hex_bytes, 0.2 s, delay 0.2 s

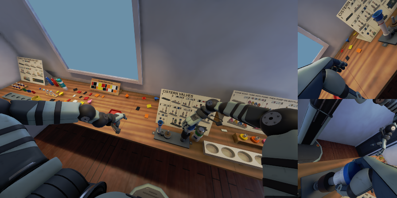R 253 570 320, 0 100 0, -96 0 -27, 35, tips 12 16 104, 18 65 105, 3 62 105, -11 58 102. L -176 560 344, 0 100 0, -36 0 -93, 81, tips 13 10 103, 18 -89 104, 3 -89 105, -11 -90 102. Base. Head 16 44. Camera 751, 0 70 72, 100 0 0

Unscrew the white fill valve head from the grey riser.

80B7FE7FC804808D516408008008008087E580180080080080080080080B8067FA800800800000800800800800800800800800800800800800800800800800800
